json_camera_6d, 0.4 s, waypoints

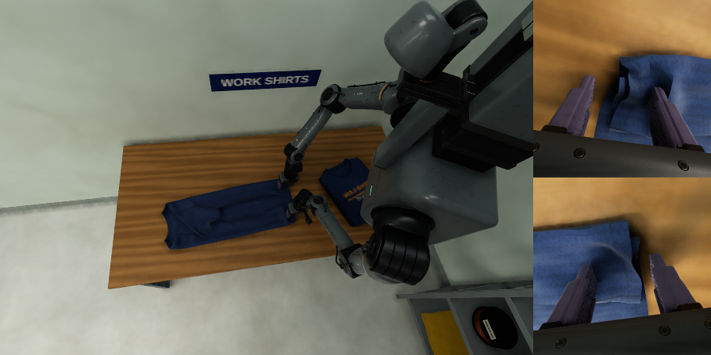R 103 41 1382, -13 45 88, 96 -17 23, 59. L 143 189 1312, -12 45 88, -96 17 -22, 59. Base. Camera 1271, 8 -44 -89
{"right": {"position": [0.103, 0.041, 1.382], "rotation": [-0.251, -0.877, 0.410, 0.959, -0.169, 0.225], "gripper": 0.059}, "left": {"position": [0.143, 0.189, 1.312], "rotation": [0.254, 0.875, -0.412, -0.959, 0.173, -0.223], "gripper": 0.059}, "base": [0.000, 0.000, 0.000]}

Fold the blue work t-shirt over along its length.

{"right": {"position": [0.102, 0.032, 1.360], "rotation": [-0.251, -0.879, 0.406, 0.963, -0.186, 0.194], "gripper": 0.059}, "left": {"position": [0.142, 0.179, 1.291], "rotation": [0.253, 0.878, -0.406, -0.963, 0.188, -0.192], "gripper": 0.059}, "base": [0.000, 0.000, 0.000]}
